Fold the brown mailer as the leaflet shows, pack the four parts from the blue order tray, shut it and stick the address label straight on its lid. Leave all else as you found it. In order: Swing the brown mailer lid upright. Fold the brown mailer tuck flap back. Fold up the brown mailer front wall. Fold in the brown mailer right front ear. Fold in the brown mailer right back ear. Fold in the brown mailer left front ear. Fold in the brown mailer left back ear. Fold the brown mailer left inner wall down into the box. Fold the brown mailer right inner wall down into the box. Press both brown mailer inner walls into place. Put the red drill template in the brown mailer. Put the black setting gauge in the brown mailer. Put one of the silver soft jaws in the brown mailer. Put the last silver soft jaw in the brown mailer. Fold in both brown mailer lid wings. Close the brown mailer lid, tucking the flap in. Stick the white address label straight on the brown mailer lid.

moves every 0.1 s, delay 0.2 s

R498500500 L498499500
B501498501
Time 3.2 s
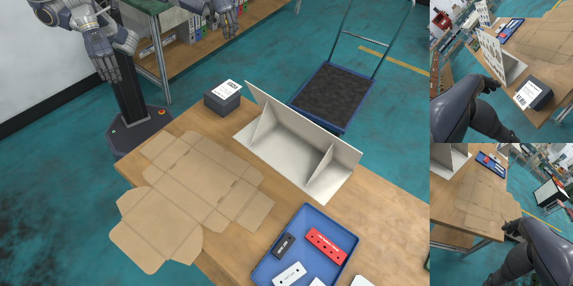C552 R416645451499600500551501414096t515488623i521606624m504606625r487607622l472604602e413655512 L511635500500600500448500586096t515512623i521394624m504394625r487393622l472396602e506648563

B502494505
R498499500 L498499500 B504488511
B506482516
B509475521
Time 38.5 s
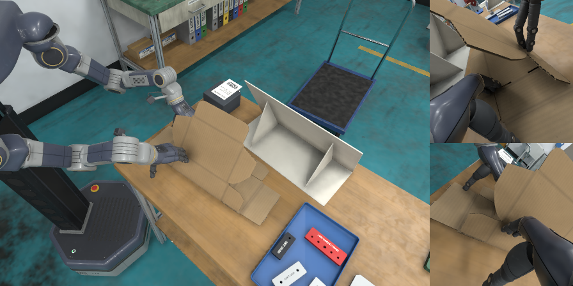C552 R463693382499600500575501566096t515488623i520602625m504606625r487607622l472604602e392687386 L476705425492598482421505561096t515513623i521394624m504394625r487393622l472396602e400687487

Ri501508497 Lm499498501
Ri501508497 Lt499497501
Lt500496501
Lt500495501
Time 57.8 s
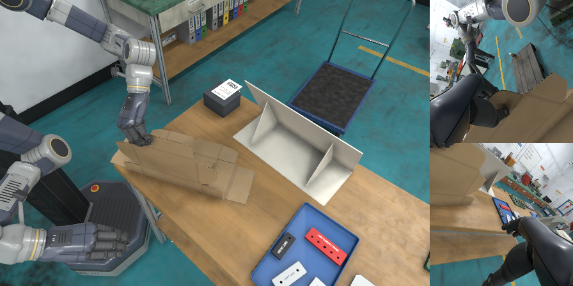C552 R437660304525597505595475520096t515488623i522606624m504607625r487607622l472604602e390647361 L452648374527594479547507588000t516460624i522447626m503449625r487450621l473451609e419629469

L492500498500492500500
L493500498500491500500
L493500498500491500500
L493500498500491500500
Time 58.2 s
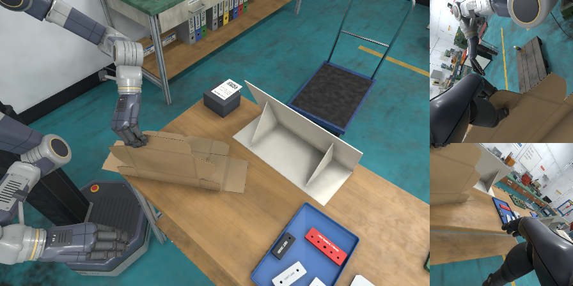C552 R437660304525597505595475520096t515488623i522606624m504607625r487607622l472604602e390647361 L449648372529594482536507593000t515460624i519447626m503449625r487450621l472451609e417632469

L494500498500491500500
L495500499500491500500
L496500500499491499500
L497500499499492499500
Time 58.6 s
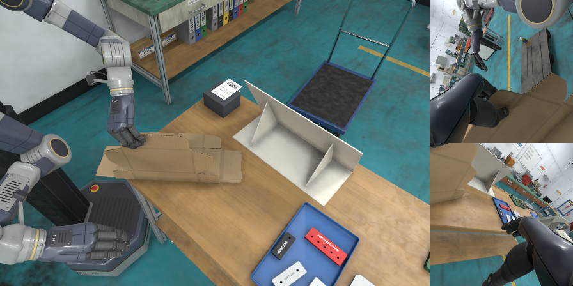C552 R437660304525597505595475520096t515488623i522606624m504607625r487607622l472604602e390647361 L447649372531594486522507597000t515460624i519447626m503449625r487450621l473451609e414634468

L498500500500494500500r500501500l499501500
L498500500500497500500
hold
Lr501503499l501502499
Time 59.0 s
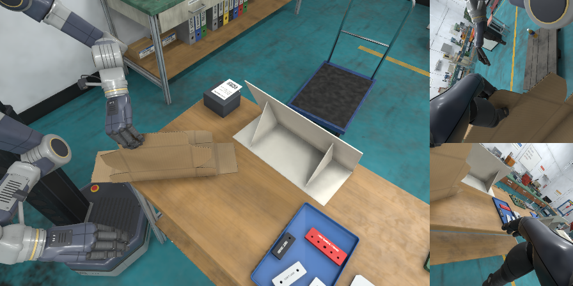C552 R437660304525597505595475520096t515488623i522606624m504607625r487607622l472604602e390647361 L446649372533594489512507599000t515460624i519447626m503449625r487450621l472451609e413635468

hold
L498500497500497500500
L496499491500493500500
L496499488500490500500e503498491
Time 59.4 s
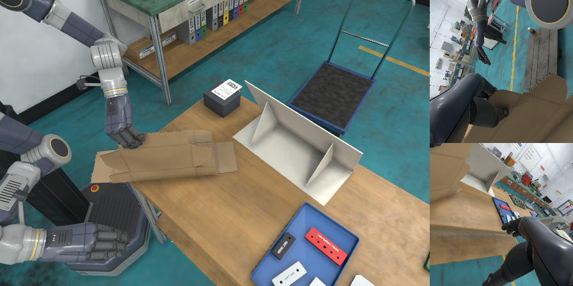C552 R437660304525597505595475520096t515488623i522606624m504607625r487607622l472604602e390647361 L446649371533594490511507599000t515460624i519447626m503449625r488450621l472451609e413635467

L499499490499489500500
L502499494499489499500
L504499498500489499500
L505499500500489500500
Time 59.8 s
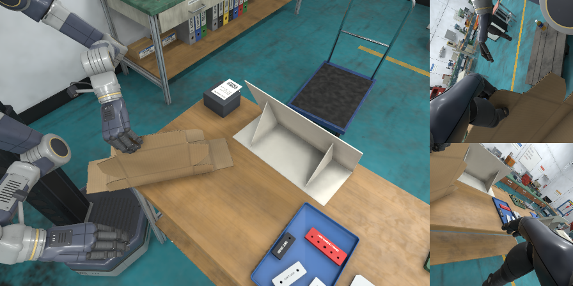C552 R437660304525597505595474520096t515488623i522606624m504607625r487607622l472604602e390646361 L446648367534594494496507600000t515460624i519447626m503449625r488451621l472452609e414635463

L507500501500489500500
L507500502500489500500
L508500503500490499500
L508500503500489499500
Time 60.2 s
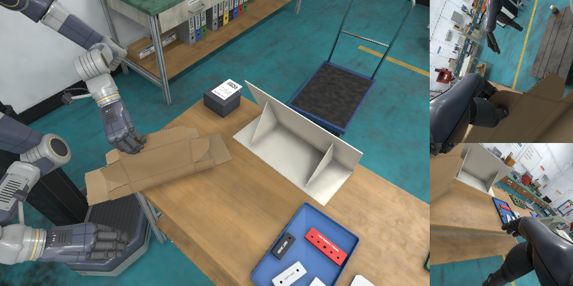C552 R437660304525597505595475520096t515488623i522606624m504607625r487607622l472604602e390646361 L449648367534594500480507598000t515460624i519447626m503449625r488450621l472452609e414635460

L507500504500489500500
L507500503500489500500t501474488r500501499
L507500503500489500500
L507500503500489500500
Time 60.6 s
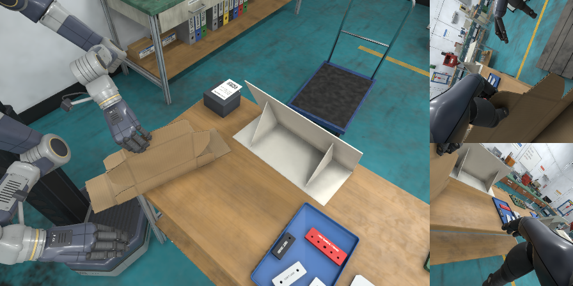C552 R437660304525597505595474520096t515488623i522606624m504607625r487607622l472604602e390646361 L452648368534594506464507593000t515460624i519447626m503449625r488450622l472452609e414635457

L508500503500489499500
L508500503500490499500
L508500504499490500500
L508500505500489500500
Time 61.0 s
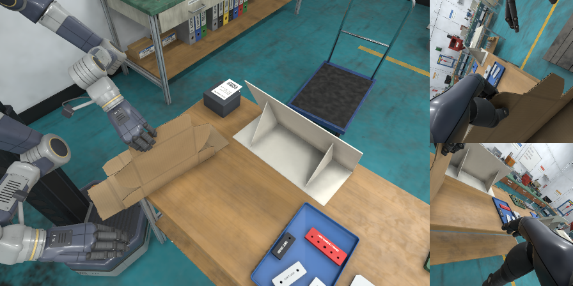C552 R437660304525597505595474520096t515488623i522606624m504607625r487607622l472604602e390646361 L456648369533594512449507586000t515460624i519448626m503449625r488450621l472452609e414634455

L508500505500489500500
L508500505500489500500
L508500504500489499500
L508500505500489499500
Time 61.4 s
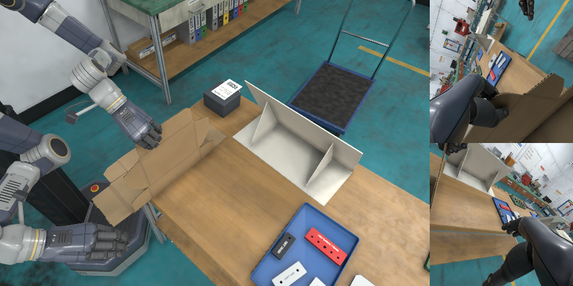C552 R437660304525597505595474520096t515488623i522606624m504607625r487607622l472604602e390646361 L460648371530594517436507576000t515460624i519448626m503449625r488450621l472452609e415634452

L508500506500489500500e505495495
L508499506500489500500
L508500506500489500500
L508500506500489500500
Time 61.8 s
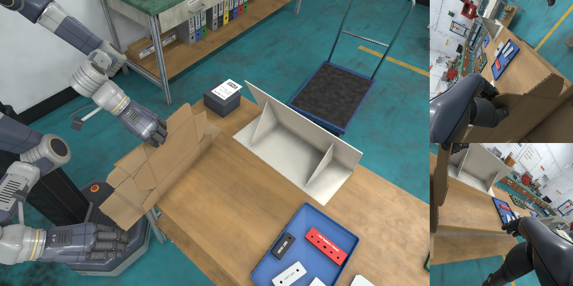C552 R437660304525597505595474520096t515488623i522606624m504607625r487607622l472604602e390646361 L464649373527594522424507564000t515460624i519448626m503449625r488450621l472452609e417632449

L509499506500489499500
L509499507500490499500
L509499507500490500500
L506499506500492500500
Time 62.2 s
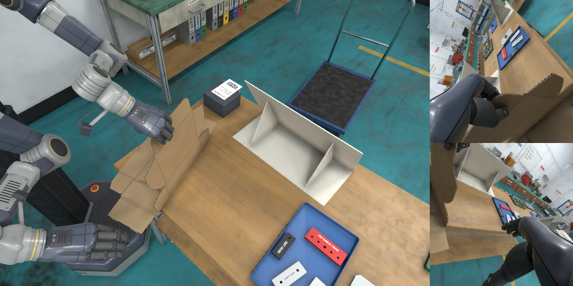C552 R437660304525597505595474520096t515488623i522606624m504607625r487607622l472604602e390646361 L468649375524594526414508551000t515460624i519448626m503449625r488450621l472452609e418630446

L502499503500496500500r500501500
hold
hold
L498499502500497499500
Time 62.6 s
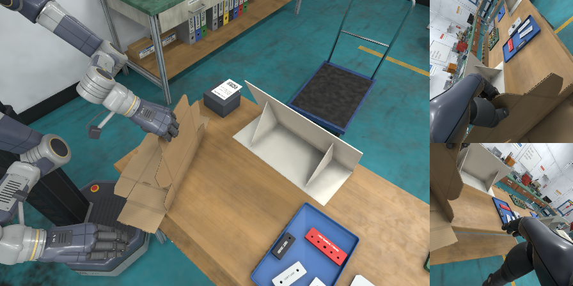C552 R437660304525597505595474520096t515488623i522606624m504607625r487607622l472604602e390646361 L470649377521594528410507543000t515460624i519448626m503449625r487450622l472452609e419629445

L497499504500493499500
L497499504500492500500
L498499504500492500500l499500500
L498499504500492500500
